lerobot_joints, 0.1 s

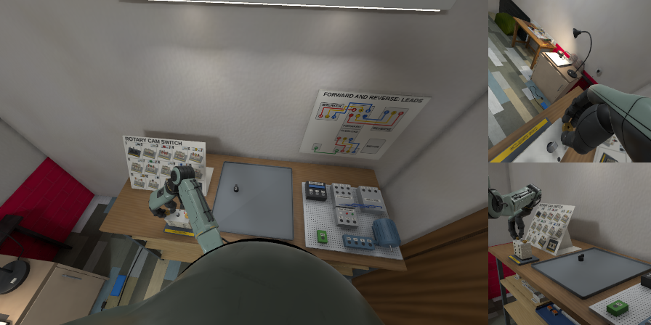R joints -40 17 83 35 -88 -70, 395 426 109, -1 0 -100, -38 92 0, 15, tips 18 39 148, 31 72 150, 8 75 149, -13 51 67. Torso joints 843. Base. Camera 103 15 952, 60 13 -79, 21 -98 0
{"j1.pos": -40.1, "j2.pos": 17.2, "j3.pos": 82.8, "j4.pos": 35.2, "j5.pos": -88.0, "j6.pos": -69.7, "grip.pos": 13, "thumb_x.pos": 17.6, "thumb_y.pos": 39.3, "thumb_z.pos": 148.1, "index_x.pos": 30.9, "index_y.pos": 71.8, "index_z.pos": 149.7, "middle_x.pos": 8.0, "middle_y.pos": 74.8, "middle_z.pos": 149.4, "ring_x.pos": -13.4, "ring_y.pos": 51.4, "ring_z.pos": 67.3, "t1.pos": 843.0, "forward.pos": 0.0, "left.pos": 0.0, "turn_left.pos": 0.0}

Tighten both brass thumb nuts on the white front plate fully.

{"j1.pos": -40.2, "j2.pos": 16.4, "j3.pos": 84.1, "j4.pos": 34.5, "j5.pos": -86.9, "j6.pos": -68.0, "grip.pos": 0, "thumb_x.pos": 23.8, "thumb_y.pos": 57.7, "thumb_z.pos": 142.6, "index_x.pos": 28.9, "index_y.pos": 64.0, "index_z.pos": 147.2, "middle_x.pos": 7.6, "middle_y.pos": 66.1, "middle_z.pos": 145.4, "ring_x.pos": -13.3, "ring_y.pos": 50.6, "ring_z.pos": 67.8, "t1.pos": 843.1, "forward.pos": 0.0, "left.pos": -0.1, "turn_left.pos": 0.0}
